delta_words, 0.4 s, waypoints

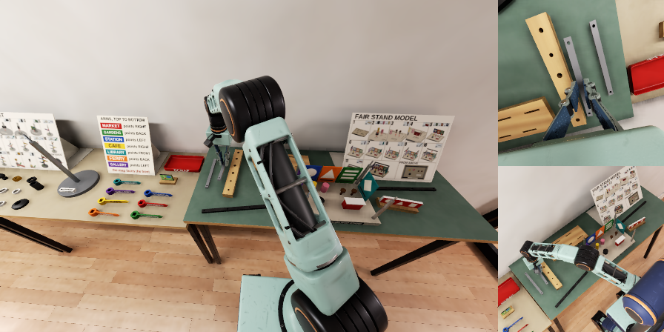R -119 551 568, 0 100 0, -99 0 15, 13. Base. Camera 618, 0 72 70, 100 0 0

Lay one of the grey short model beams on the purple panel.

R right 124 up 73 near 59 ccw 2 close 13
